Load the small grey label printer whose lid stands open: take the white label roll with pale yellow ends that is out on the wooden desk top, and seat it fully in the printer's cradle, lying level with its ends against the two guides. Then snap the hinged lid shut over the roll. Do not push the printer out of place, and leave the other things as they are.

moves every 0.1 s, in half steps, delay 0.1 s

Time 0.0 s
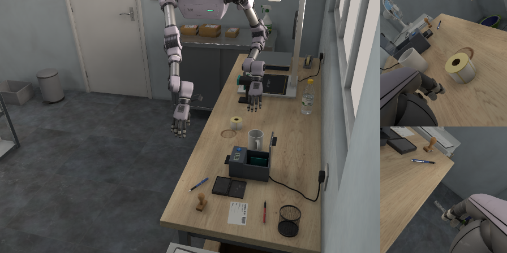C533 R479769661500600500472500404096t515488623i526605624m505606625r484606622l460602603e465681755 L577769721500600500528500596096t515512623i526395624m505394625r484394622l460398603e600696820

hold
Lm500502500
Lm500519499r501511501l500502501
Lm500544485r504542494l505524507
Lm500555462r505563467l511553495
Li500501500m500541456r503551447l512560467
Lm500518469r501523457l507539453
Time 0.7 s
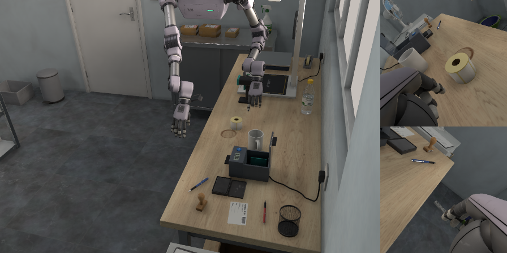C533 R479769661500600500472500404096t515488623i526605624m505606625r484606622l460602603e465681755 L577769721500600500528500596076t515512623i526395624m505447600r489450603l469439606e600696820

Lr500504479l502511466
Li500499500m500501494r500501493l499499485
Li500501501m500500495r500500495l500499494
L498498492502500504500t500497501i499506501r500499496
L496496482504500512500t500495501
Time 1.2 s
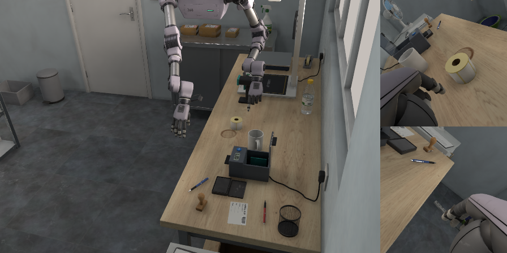C533 R479769661500600500472500404096t515488623i526605624m505606625r484606622l460602603e465681755 L577769721500600500528500596071t515512623i526396625m505456575r489461567l473462561e600696820

L495492468506500522500
L495490458507500530500t500497501i500503501
L495488450509500536500i500499500
L495488448511500536500i500499500
L495490450511500536500
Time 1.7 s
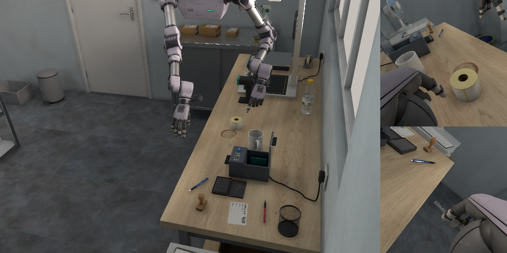C533 R479769661500600500472500404096t515488623i526605624m505606625r484606622l460602603e465681755 L574766710472596508527500596063t515507625i525401626m505456574r489460566l473463560e612694804

L493488450511500536500
L493490450511500536500
L491494450509500536500
L485502448509500536500
L481508452511500536500
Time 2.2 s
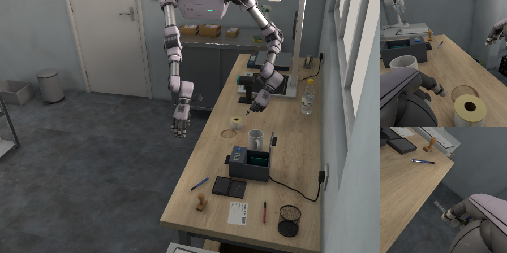C533 R479769661500600500472500404096t515488623i526605624m505606625r484606622l460602603e465681755 L570764696442580517528500596063t515507625i525401626m505456574r489460566l473463560e615693785

L475520460511498536500
L474530472509498534500
L476534484507500530500
L480530494506500520500
L488522500504500510500
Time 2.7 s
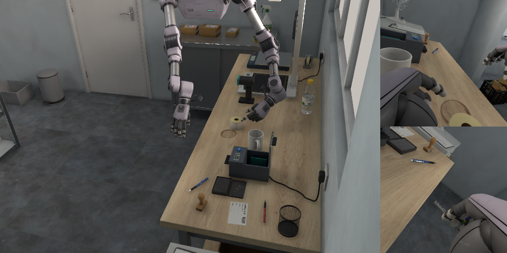C533 R479769661500600500472500404096t515488623i526605624m505606625r484606622l460602603e465681755 L564770690423559522527500596063t515507625i525401626m505456574r489460566l473463560e606697771

hold
hold
L498502502
L488518506
L476532508i500501500
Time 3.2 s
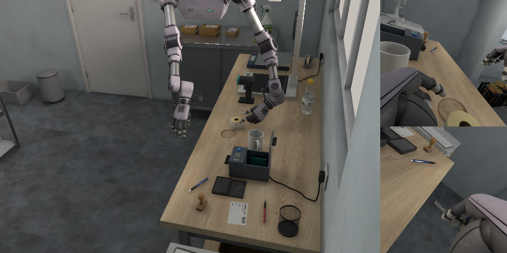C533 R479769661500600500472500404096t515488623i526605624m505606625r484606622l460602603e465681755 L562772690421557523528500596063t515507625i525401626m505456574r489460566l473463560e603698767

L472538508t500497500i500505500
L474536510
L480530508t500497500i500504500
L486524506t500497500i500504500
L492512502t500497500i500504500
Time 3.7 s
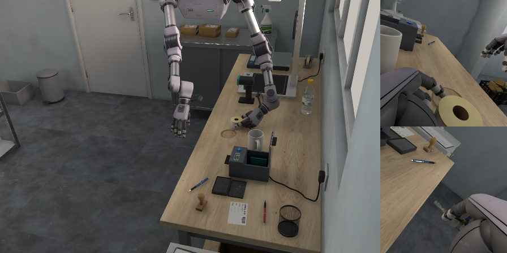C533 R479769661500600500472500404096t515488623i526605624m505606625r484606622l460602603e465681755 L556781692421557523527500596057t515503625i525406626m505456574r489460566l473463560e595701764

Lt500497500i500504500
Lt500497500i500504500
Li500504500
Lt500497500i500504500
Li500504500
Lt499498500i500499500
Lt499498500i500499500
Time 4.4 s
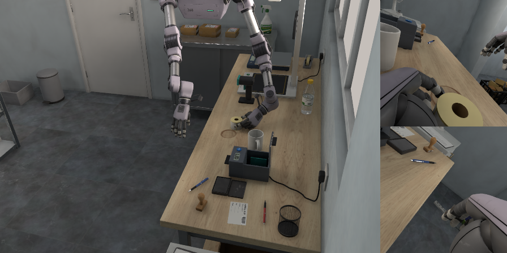C533 R479769661500600500472500404096t515488623i526605624m505606625r484606622l460602603e465681755 L555782693421557523527500596047t516497625i524414626m505456574r489460566l473463560e593701763

hold
Lt500498500
hold
hold
Lt500498500
hold
hold
Lt500498500
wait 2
Lt500501500i500502500
Lt500494500i499509500m500500498r500500498l500500498
Lt501486499i499516499m500500497r500500497l500500497
Lt501481499i498520498m500500497r500500497
Lm500500497r500500497l500500497
Lt501480498i498520497m500500497r500500497
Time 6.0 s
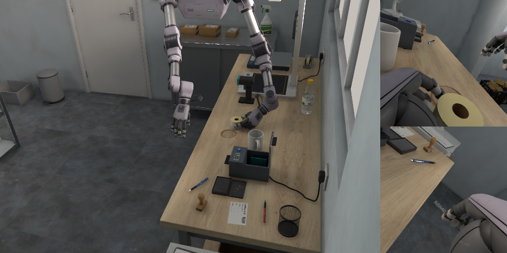C533 R479769661500600500472500404096t515488623i526605624m505606625r484606622l460602603e465681755 L555782693421557523527500596040t514492625i524416626m505456571r489460563l473463557e594701763

Lt502480498m500500497r500500497l500500498
L500488500498500496500m500500497r500500497l500500498
L500470502496500490500m500500497r500499497l500499498
L498450502494500482500
L496434502492500474500t504480498m500500497r500499498l500499498
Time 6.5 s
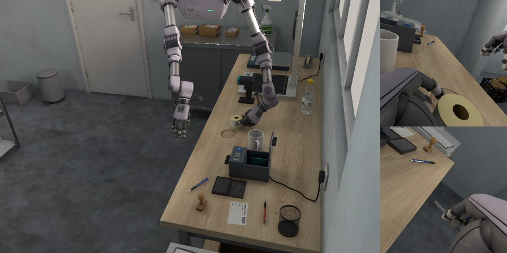C533 R479769661500600500472500404096t515488623i526605624m505606625r484606622l460602603e465681755 L555777693426564522528499596040t513492625i524417626m505456566r488459558l473462553e598702772

L494422500491500468500
L494422498491500468500
L492420498489500468500m500499498r500499499l500499499
L492422500489500468500
L492426502491500468500
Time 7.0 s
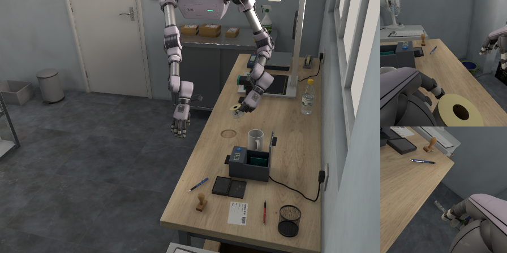C533 R479769661500600500472500404096t515488623i526605624m505606625r484606622l460602603e465681755 L555757693449585515527500596040t513491625i524417626m505455563r488458556l472461551e602701788

L492430500491500468500
L494442500492500474500
L496458502494500480500
L498478502498502488500
L498492500
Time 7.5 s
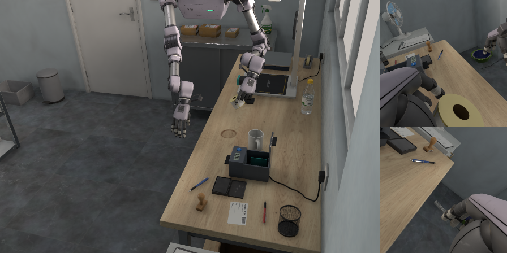C533 R479769661500600500472500404096t515488623i526605624m505606625r484606622l460602603e465681755 L554744693469595509527500596040t514491625i524417626m505455562r488458556l472461551e597704791

L500498498500500500500
hold
hold
B502499501
Lt505480498r500499500l500499499 B506497503
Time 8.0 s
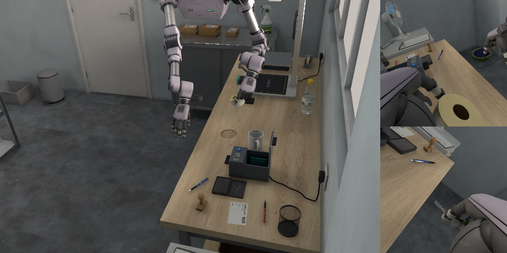C533 R479769661500600500472500404096t515488623i526605624m505606625r484606622l460602603e465681755 L554743693469595509527500596040t514491625i524417626m505455562r488458556l472461551e597704791

B511493506
B517490508
B523487511
B527484514
B532481517
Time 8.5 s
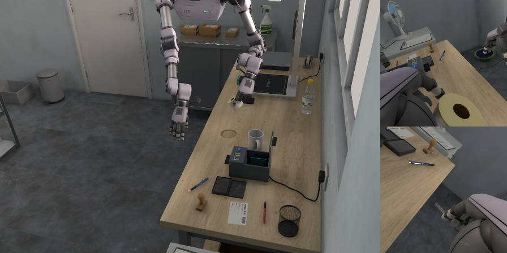C533 R477769654500600500475500403096t515488623i526605624m505606625r484606622l460602603e461681748 L551743687469595508524500597041t515492625i524417626m505455562r488457556l472460550e592704787

L498500500 B537479519
B542476521
B546474523
Lt502480498 B550472525
B552471526
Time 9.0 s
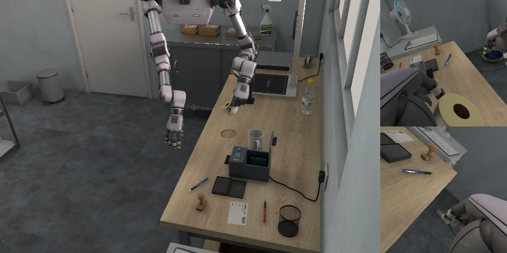C533 R471769631500600500484500401096t515488623i526605624m505606625r484606622l460602603e446681722 L542743671468595505516500599041t515492625i524417626m505455562r488457556l472460550e573704773

B556468528
B557468529
B561466531
B562466531
B563465532
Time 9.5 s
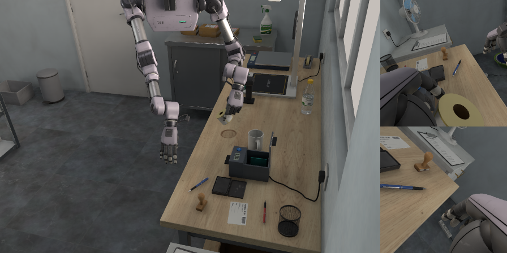C533 R467769604500600500494500400096t515488623i526605624m505606625r484606622l460602603e434681696 L533743651468595502506500600040t514491625i524417626m505455562r488457556l472460550e556704758

B564464533
B564464533
B565464532
B562465531
B561466531
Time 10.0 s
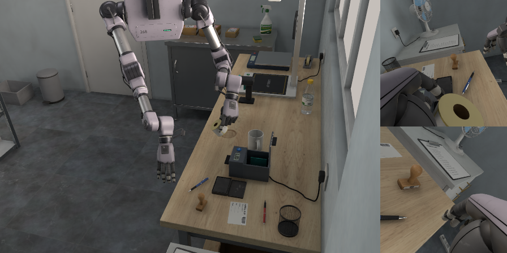C533 R465769567500600500507500400096t515488623i526605624m505606625r484606622l460602603e420681650 L525743623468595497492500600040t514491625i524417626m505455562r488457556l472460550e531704729

B559467530
B559467530
B556469528
B553470526
B548473524
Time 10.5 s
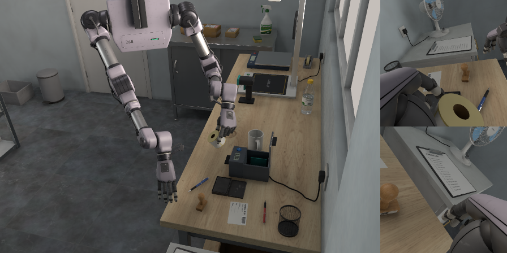C533 R468769540500600500517500402096t515488623i526605624m505606625r484606622l460602603e414681622 L521743601468595494482500598040t514491625i524417626m505455562r488457556l472460550e518704710

B544475523
B541476521
B537479519
B532482516
B527484514
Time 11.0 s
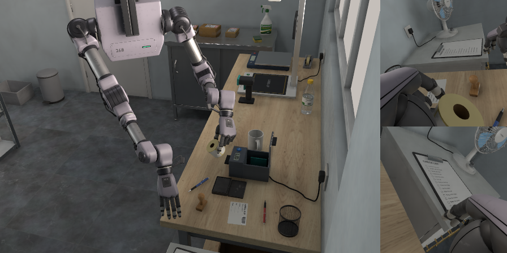C533 R471769519500600500525500403096t515488623i526605624m505606625r484606622l460602603e412681595 L520744584469595492474500597040t514491625i524417626m505455562r488457556l472460550e508704692

B522487511
B517490509
B511493506
B506497503
hold
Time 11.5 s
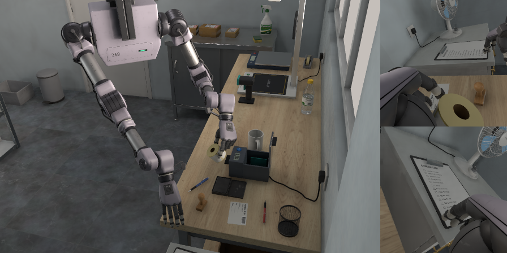C533 R474769510500600500529500404096t515488623i526605624m505606625r484606622l460602603e411681582 L520743577469595491471500596040t514491625i524417626m505455562r488457556l472460550e503704683

hold
hold
hold
hold
hold
L508498503503496495500
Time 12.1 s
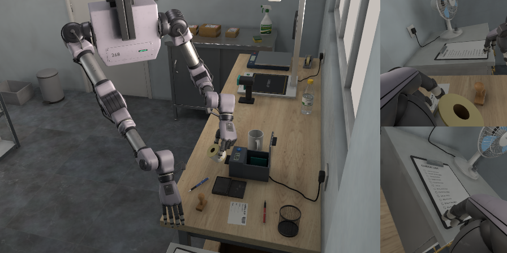C533 R474769510500600500529500404096t515488623i526605624m505606625r484606622l460602603e411681582 L520744577469595491471500596040t514491625i524417626m505455562r488457556l472460550e503704682

L517498507508488491500
L529498510513482487500
L537498513516478484500
L542498513517476482500
L540500512518476481500
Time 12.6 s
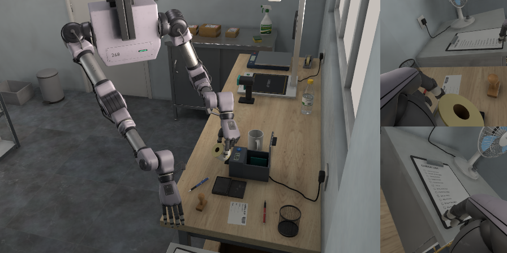C533 R474769510500600500529500404096t515488623i526605624m505606625r484606622l460602603e411681581 L526743579478598496459495591040t514491625i524417626m505455562r488457556l472460550e501705680

L540500512518476481500
L538500511518476481500
L541502515520476480500
L539502514519476479500
L540502512519476479500
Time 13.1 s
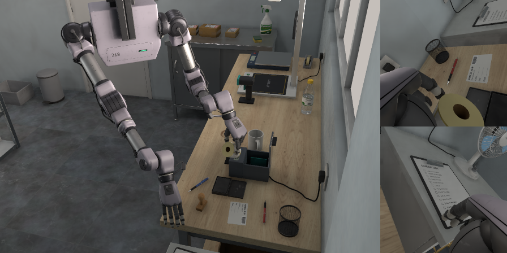C533 R474769510500600500529500404096t515488623i526605624m505606625r484606622l460602603e411681581 L538744583495599509439490578040t515491625i524417626m505455562r488457556l472460550e496708673

L540500512518476481500
L540500512518476481500
L540502512519476482500
L539504509519476482500
L539504509518476481500
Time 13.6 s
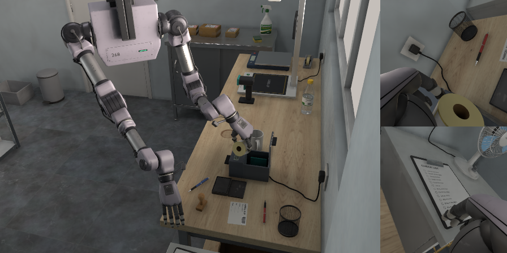C533 R474769510500600500529500404096t515488623i526605624m505606625r484606622l460602603e411681582 L550744588509596528420491559040t515491625i524417626m505455562r488457556l472460550e494709661

L541510510519476479500
L539516509519476479500
L534522506518476481500
L530530506517476482500
L525538502516480484500
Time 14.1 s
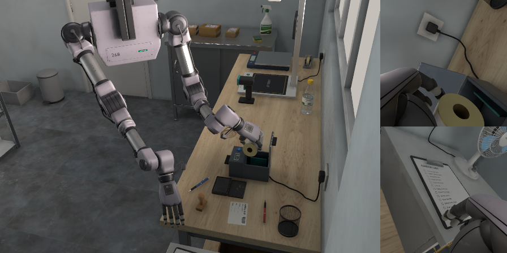C533 R474769510500600500529500404096t515488623i526605624m505606625r484606622l460602603e411681582 L561748591517587546407499537040t515491625i524417626m505455562r488457556l472460550e495708650

L520542499512486486500
L513540499507492493500
L508534498
L504520498
hold
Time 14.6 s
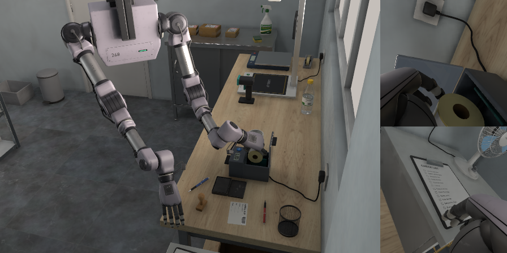C533 R474769510500600500529500404096t515488623i526605624m505606625r484606622l460602603e411681582 L565758591519582554404503528040t515491625i524417626m505455562r488457556l472460550e495706643

hold
hold
hold
L503504499500498500500
L506508499500496500500
L506510499
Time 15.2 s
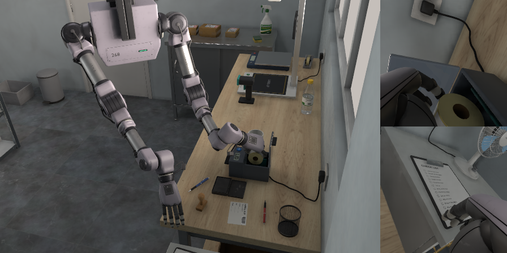C533 R474769510500600500529500404096t515488623i526605624m505606625r484606622l460602603e411681581 L565759591519582554404503528040t515491625i524417626m505455562r488457556l472460550e495706643

L503510499
L502510501
L501508498
L501508498
L503510499
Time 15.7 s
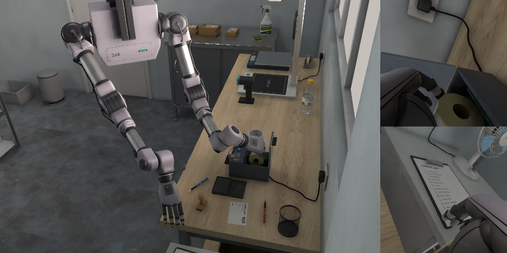C533 R474769510500600500529500404096t515488623i526605624m505606625r484606622l460602603e411681581 L566762591518582555404503527040t515491625i524417626m505455562r488457556l472460550e496706641

L503512499
L503510499
L500510500
L500510500
L500512500
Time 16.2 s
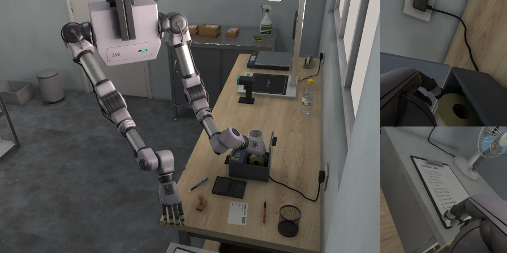C533 R474769510500600500529500404096t515488623i526605624m505606625r484606622l460602603e411681581 L566765591518582555404503527040t515491625i524417626m505455562r488457556l472460550e496705640

L502510501
L502510501
L502510501
L501510498
L501510498
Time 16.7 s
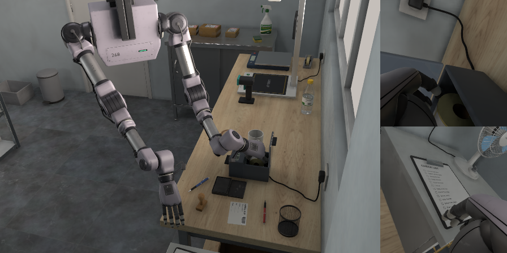C533 R474769510500600500529500404096t515488623i526605624m505606625r484606622l460602603e411681581 L566769591518582555404503527040t515491625i524417626m505455562r488457556l472460550e496705639

L500510500
L500510500
L500510500
L500510500
L500512500
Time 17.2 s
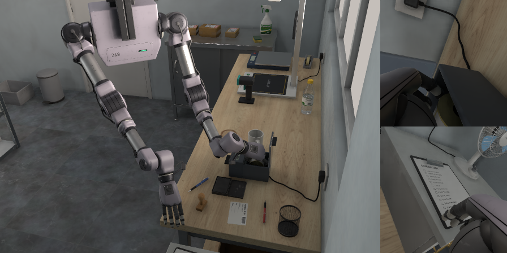C533 R474769510500600500529500404096t515488623i526605624m505606625r484606622l460602603e411681581 L566772591518582554404503527040t515491625i524417626m505455562r488457556l472460550e496705638

L501512498
L501510498
L503510499
L502508501t501480498
L500500500
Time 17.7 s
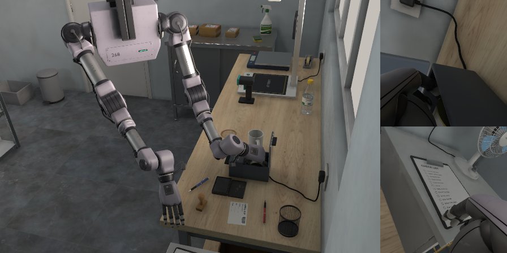C533 R474769510500600500529500404096t515488623i526605624m505606625r484606622l460602603e411681581 L567774591518582555404503527041t514492624i524418626m505455562r488457556l472460550e496704636

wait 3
Lt504479498
hold
Lt504480499i498517498
L501502503t502491500i499508500
Lt499500500i500501500
Lt500501500i500499500
hold
L499500502t500501500i500499500
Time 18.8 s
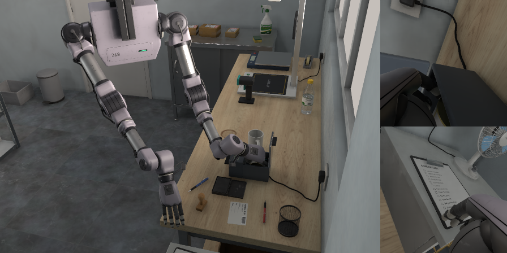C533 R474769510500600500529500404096t515488623i526605624m505606625r484606622l460602603e411681581 L567774591518582554404503527043t513493624i524416626m505455562r488457556l472460550e496704637

Lt500501500i500499500
L500494500t500502500i500498500
L500486500
L500476500
L497468501t500499500
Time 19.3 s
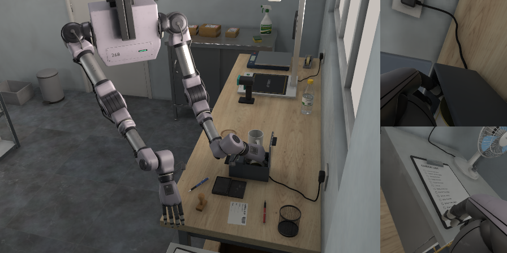C533 R474769510500600500529500404096t515488623i526605624m505606625r484606622l460602603e411681581 L567773591518582554404503527046t513495624i524414626m505455562r488457556l472460550e496704638

L494460501t501499500i500499500m500501505r500502504l500502504
L494454501m500501506r500503506l501503505
L493442503496500499500t501500500i500499500m500500506r500503507l501502506
L491428506487500498500m500500506r500501505l500501505
L493418510479502498500m500500505r500500504l500500504
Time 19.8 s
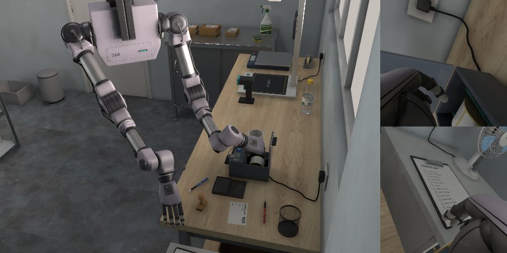C533 R474769510500600500529500404096t515488623i526605624m505606625r484606622l460602603e411681581 L565761591518583553404504527045t514495624i524413626m505456568r489460562l473462555e495706643

L498414511478502500500m500501504
L502416508478502500500
L503420507481502499500m500500501r500500501
L503432507484502499500
L502450504488500499500
